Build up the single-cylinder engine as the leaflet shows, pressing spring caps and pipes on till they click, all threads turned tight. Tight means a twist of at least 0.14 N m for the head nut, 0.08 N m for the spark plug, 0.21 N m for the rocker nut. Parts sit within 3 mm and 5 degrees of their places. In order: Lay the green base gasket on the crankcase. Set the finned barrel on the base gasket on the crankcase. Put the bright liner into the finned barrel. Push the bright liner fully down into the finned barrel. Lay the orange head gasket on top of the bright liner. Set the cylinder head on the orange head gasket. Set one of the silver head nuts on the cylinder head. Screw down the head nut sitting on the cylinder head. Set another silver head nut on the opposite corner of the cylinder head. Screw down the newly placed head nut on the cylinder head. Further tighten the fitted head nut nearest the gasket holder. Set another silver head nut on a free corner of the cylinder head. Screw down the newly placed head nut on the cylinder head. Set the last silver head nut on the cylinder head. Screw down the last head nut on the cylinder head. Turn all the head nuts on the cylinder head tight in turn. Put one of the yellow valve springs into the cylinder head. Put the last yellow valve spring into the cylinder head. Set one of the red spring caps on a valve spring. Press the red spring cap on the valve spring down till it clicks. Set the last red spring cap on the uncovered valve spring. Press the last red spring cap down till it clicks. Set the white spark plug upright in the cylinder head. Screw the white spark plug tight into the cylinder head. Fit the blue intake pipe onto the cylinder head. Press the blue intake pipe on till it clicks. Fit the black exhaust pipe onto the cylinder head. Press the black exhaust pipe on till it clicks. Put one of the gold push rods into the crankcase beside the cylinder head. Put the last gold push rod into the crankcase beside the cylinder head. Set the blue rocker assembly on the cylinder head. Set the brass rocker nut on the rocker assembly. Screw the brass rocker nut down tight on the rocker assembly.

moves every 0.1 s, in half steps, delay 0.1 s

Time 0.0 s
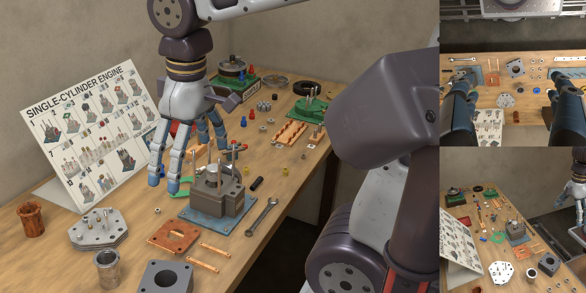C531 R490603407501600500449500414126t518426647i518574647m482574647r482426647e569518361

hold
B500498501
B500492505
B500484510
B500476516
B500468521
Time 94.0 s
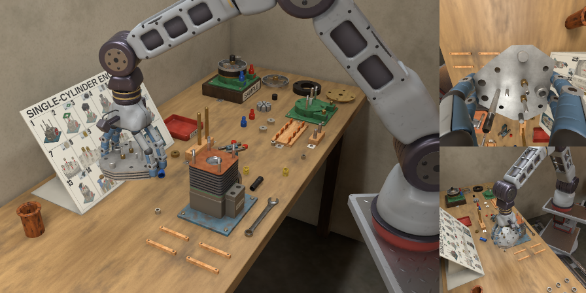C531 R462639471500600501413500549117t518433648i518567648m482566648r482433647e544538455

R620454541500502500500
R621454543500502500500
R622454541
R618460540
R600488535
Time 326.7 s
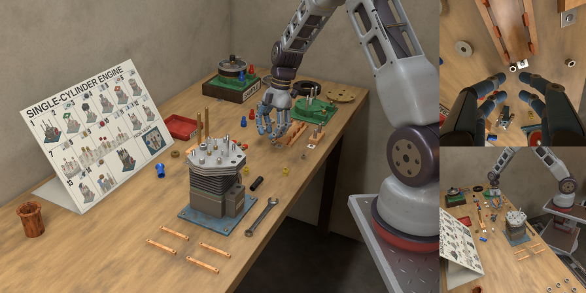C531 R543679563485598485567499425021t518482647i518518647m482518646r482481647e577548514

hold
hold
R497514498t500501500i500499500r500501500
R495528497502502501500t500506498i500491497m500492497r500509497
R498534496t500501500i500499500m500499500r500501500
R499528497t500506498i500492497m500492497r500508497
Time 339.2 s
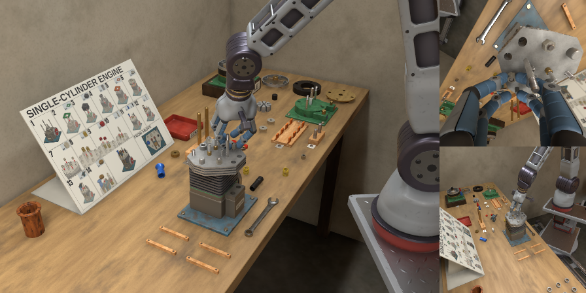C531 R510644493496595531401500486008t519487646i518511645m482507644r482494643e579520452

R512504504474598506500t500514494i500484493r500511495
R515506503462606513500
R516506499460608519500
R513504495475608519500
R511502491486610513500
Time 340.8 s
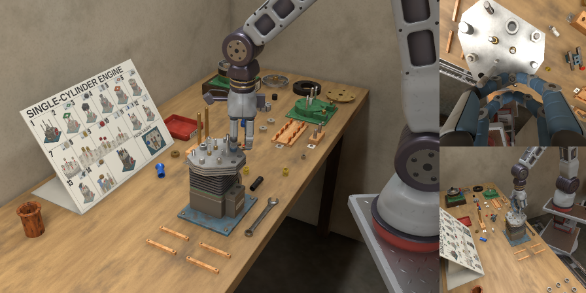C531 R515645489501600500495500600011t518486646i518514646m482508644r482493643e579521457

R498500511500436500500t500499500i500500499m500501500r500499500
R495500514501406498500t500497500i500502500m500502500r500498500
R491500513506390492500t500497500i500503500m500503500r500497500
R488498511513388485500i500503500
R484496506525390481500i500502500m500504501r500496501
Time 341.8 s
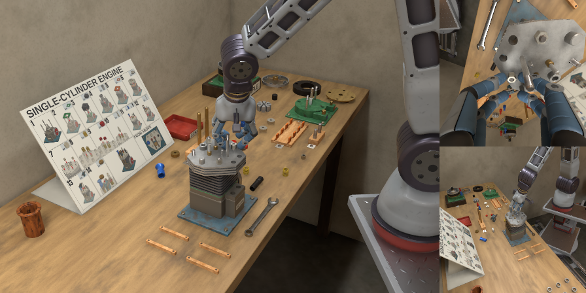C531 R510644493494595531402500481019t518482646i518517647m482516646r482484646e580520452

R491502503481434489500m500502500r500498500
R493502503483450493500
hold
R501500498498494499500m500502501r500499501
hold
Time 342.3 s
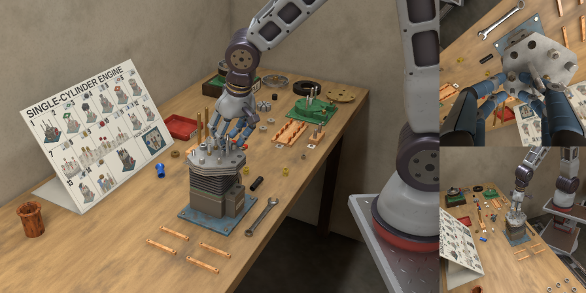C531 R509644493490598518414500449020t518482646i518518646m482516646r482482646e580520455

R501500498
Rt500503500i500497500m500499501r500503500
R504502498500504500500t500504500i500495500m500497501r500505500
R504502498503512502500t500504500m500496500r500506500
R506500499509524504500t500501500i500499500m500498500r500502500
R506498499513542506500t500505498i500493497m500493497r500507497
R507498497514560505500t500509496i500487494m500487494r500513494
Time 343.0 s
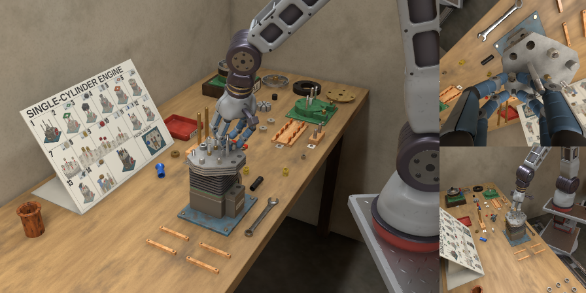C531 R510644493491596525406500465012t518486646i518514646m482513646r482487646e581520453

R507498497514570505500t500512495i500483493m500483493r500517493
R512502501501582503500t500513495i500486495m500479491r500513494
R512502504479596505500t500514494i500484493m500487494r500510495
R514506505463604511500i500483493r500511495
R514506500460606516500
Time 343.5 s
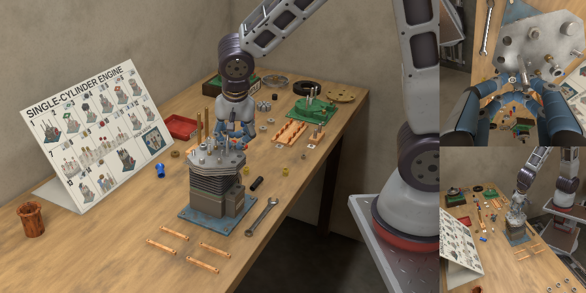C531 R512644493505597522405498532008t518488646i518512645m482506644r482495643e576522456

R513504495470608518500
R513504492483610515500
R509502487493612510500
R506500485498614503500
R503500485499586502500
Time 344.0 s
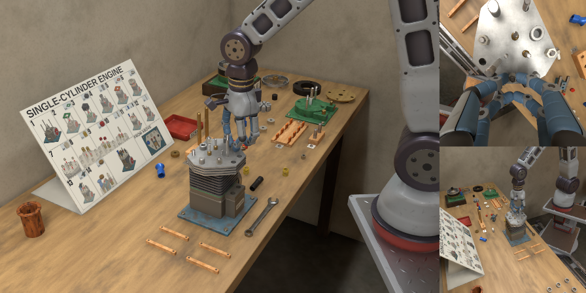C531 R515645490501600500485500599008t518488646i518512646m482506644r482495643e579521458

R500500493500542500500
R501500498
hold
Rt500512495r500510495
Rt500506498i500492497m500494498r500505498
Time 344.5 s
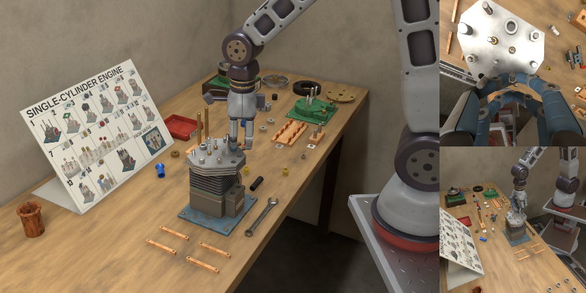C531 R515645489501600500504500600008t518488646i518512646m482506644r482495643e579521457

R500500500500496500500t500499500i500499500m500500501r500501500
R499500502500486500500i500501500m500501500r500499500
R499500504500474500500
R497502508500446500500t500499500i500501500m500501499r500499500
R496500512500412500500t500499500i500501500r500498500
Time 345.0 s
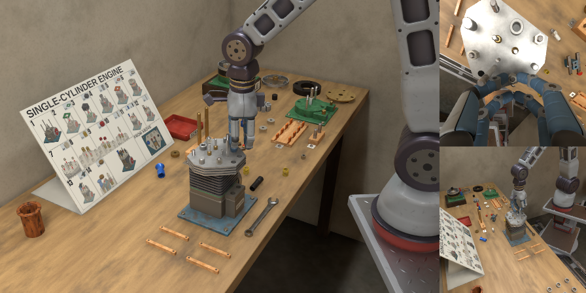C531 R515646490501600500475500597012t518486646i518514646m482508644r482493644e579521458

R493500514503392495500t500496500i500503500m500503500r500497500
R489496512511388488500t500497500
R485496507523390482500i500502499
R487496501534392482500i500502500m500505501r500494501
R487496498537394489500m500506501r500493502
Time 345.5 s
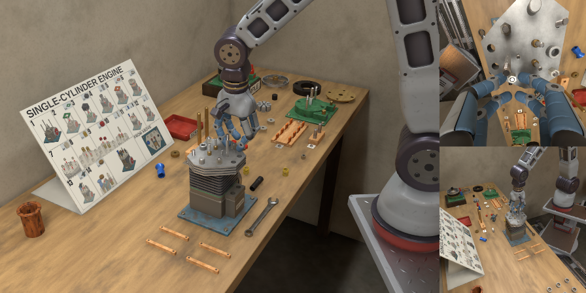C531 R513645493506598517409498540018t518483646i518517646m482512644r482490644e576522456

R488496496533392494500m500506502r500493503
R485498497517402497500t500499501i500503501r500496502
R489500498497420493500r500498501
R492502502482432490500r500499500
R493502503482444490500r500499500
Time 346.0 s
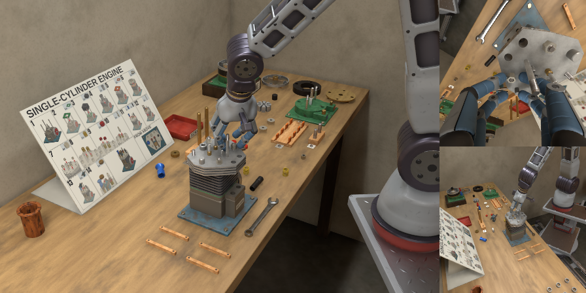C531 R509644493490597522410501457020t518482647i518518646m482517646r482483646e581520453

R496502502489468495500m500501500r500499500
Rr500499500
Rm500503501
Rm500504501
Rt500504499i500498500m500500501r500502500
R502502497500502500500t500506500i500495500m500497501r500504500
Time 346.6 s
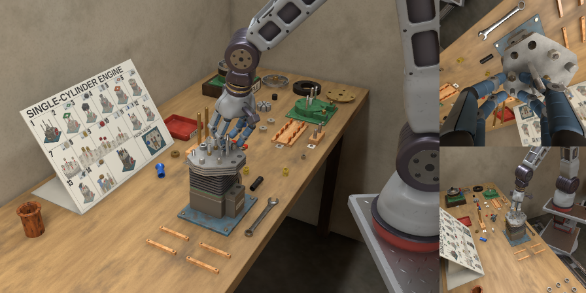C531 R509644493490598518414500449019t518483647i518518646m482515646r482482646e580520455

R502500497502510501500
R504500498508522503500t500501500i500495500r500504500
R506500499513536506500t500503498i500497498m500497498r500503498
R507500497514554507500t500507496i500491496m500491495r500509496
R507498497514566505500t500513494i500485492m500484492r500515493
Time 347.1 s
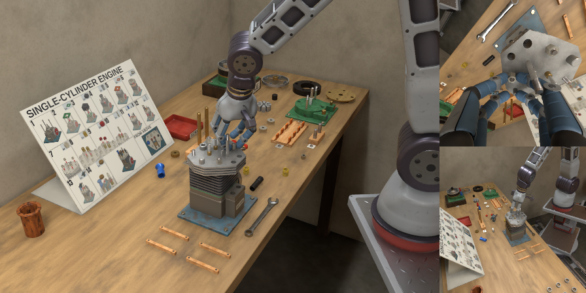C531 R510644493492596527404499472010t518486647i518512645m482514646r482489645e581520453

R510500500505578503500m500479490r500515493
R512502504485592504500t501515494i500487494m500484493r500511495
R514504505467604509500t501510496i500490497m500493498r500505499
R513506502461606514500i500488496m500493497r500505498
R514504497466608518500t500511496i500486495m500490496r500508497
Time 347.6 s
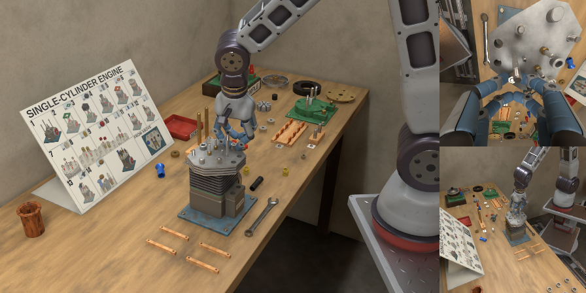C531 R514645493505599509421498561008t519488646i518512645m482506644r482494643e576522457

R513504492477610516500t500512495i500484493m500488494r500510495
R511502488490612510500
R507500483497614505500t500514494i500483493m500488494r500511495
R503500485499598502500
R501500491500554500500
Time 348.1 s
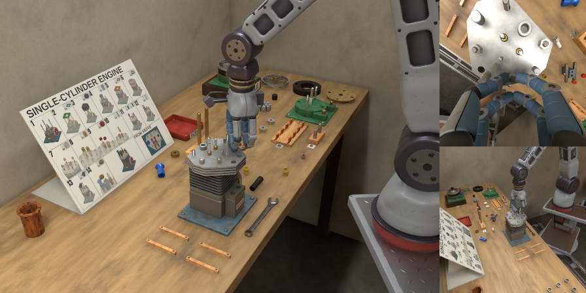C531 R515645489501600500502500600007t518488646i518512645m482506644r482494643e579521458

R502500497500518500500
Rt500511495i500485494m500490496r500508497
Rt500508497i500489496m500494498r500504499
R500500500500498500500t500505498i500493498m500496499r500503499
R500500500500494500500t500501499i500499499m500499499r500501499
R500502500500488500500t500500499i500500499m500500499r500500499
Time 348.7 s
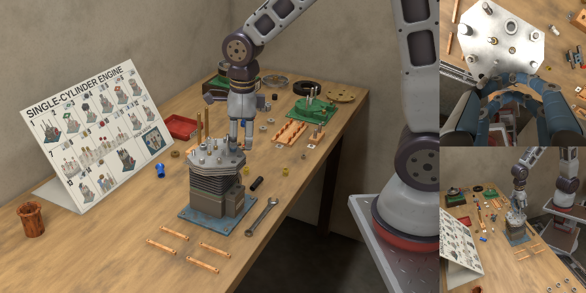C531 R515645489501600500503500600009t518488646i518513646m482506644r482493644e579521457

R501502503500478500500i500500499m500501499
R500500507500456500500t500499500i500500499r500499500
R496500512500422500500t500499500i500501500m500501500
R493500514502398497500t500496500i500503500m500503500r500496500
R489498512510390490500t500495500i500503500r500497500
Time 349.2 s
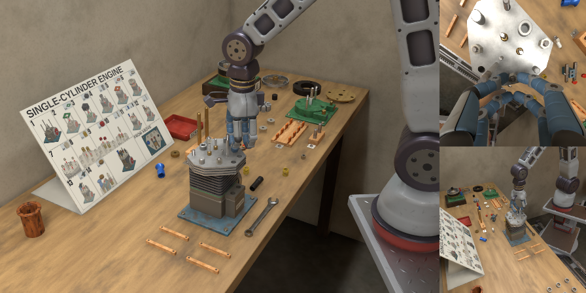C531 R515646491501600501453500588014t518486646i518515646m482508644r482492643e578521458

R487496508520390485500
R486496503531390483500m500505501r500496501
R487496501536392486500i500500501m500506502r500494502
R487496498535392492500i500500501
R486498495524398497500t500499501r500496502
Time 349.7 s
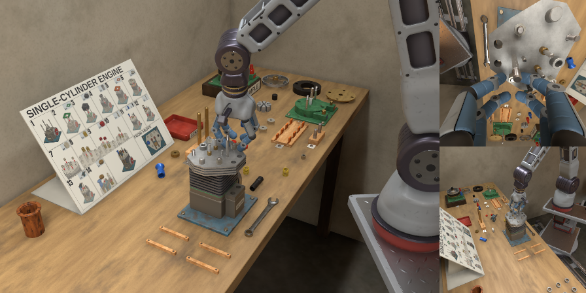C531 R512644493500596528400497508018t518482646i518516646m482515645r482485645e578521453

R489500498503414495500i500502501
R492502502487428491500i500501500
R491502503481438489500m500501500
R494502501487462494500
R497502501495484497500m500502501r500499500
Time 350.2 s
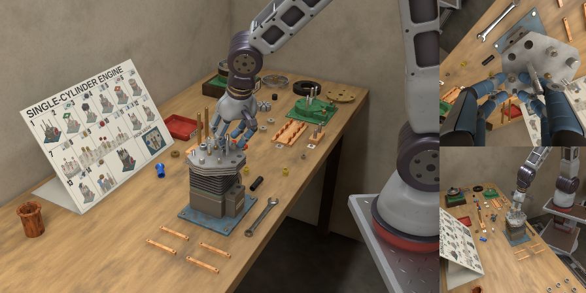C531 R509644493490598519413500451020t518481647i518518646m482514645r482484646e581520455

Rm500504501
Rm500505502
Rt500502500i500499500m500503502r500500501
R501502498501504498500t500505500i500496501m500499502r500503501
R502502497503508499500t500505500i500496500m500498501
R504502498505518503500t500505500i500495500r500505500
